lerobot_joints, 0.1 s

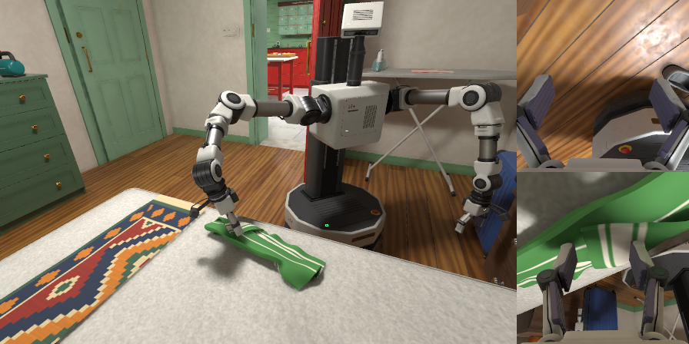R joints 147 74 69 -45 -73 58, 410 -678 578, 1 32 -95, -100 -4 -2, 56. L joints 107 0 89 0 -17 0, 563 248 407, 0 0 -100, 0 -100 0, 96. Torso joints 325. Camera 1101 -828 1122, -85 29 -45, 33 94 -3
{"right_j1.pos": 147.2, "right_j2.pos": 74.2, "right_j3.pos": 68.5, "right_j4.pos": -44.7, "right_j5.pos": -73.0, "right_j6.pos": 57.7, "right_grip.pos": 59, "left_j1.pos": 106.8, "left_j2.pos": 0.1, "left_j3.pos": 89.5, "left_j4.pos": 0.0, "left_j5.pos": -17.1, "left_j6.pos": -0.1, "left_grip.pos": 100, "t1.pos": 324.7}

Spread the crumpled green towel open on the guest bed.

{"right_j1.pos": 147.5, "right_j2.pos": 76.6, "right_j3.pos": 68.2, "right_j4.pos": -44.4, "right_j5.pos": -71.3, "right_j6.pos": 56.3, "right_grip.pos": 59, "left_j1.pos": 106.7, "left_j2.pos": 0.0, "left_j3.pos": 89.4, "left_j4.pos": -0.1, "left_j5.pos": -17.2, "left_j6.pos": 0.1, "left_grip.pos": 100, "t1.pos": 324.7}
